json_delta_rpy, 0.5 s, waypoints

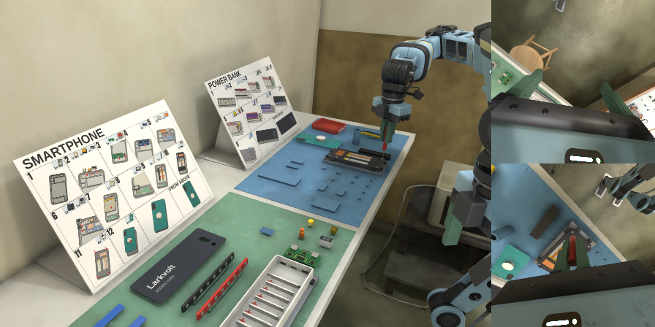R 294 -324 921, -1 0 -100, -59 80 1, 11. L 290 389 1041, 0 0 -100, -25 97 0, 110. Base. Camera 530 855 1418, 16 -87 -46, -98 -17 0

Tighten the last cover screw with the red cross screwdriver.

{"right": {"position": {"x": -0.1, "y": -0.1, "z": 0.0}, "rotation": {"roll": 0.0, "pitch": -0.2, "yaw": 8.7}, "grip": 0.03}, "left": {"position": {"x": 0.1, "y": -0.1, "z": 0.1}}, "base": {"forward": 0.0, "left": -0.1, "turn_left": 0.0}}
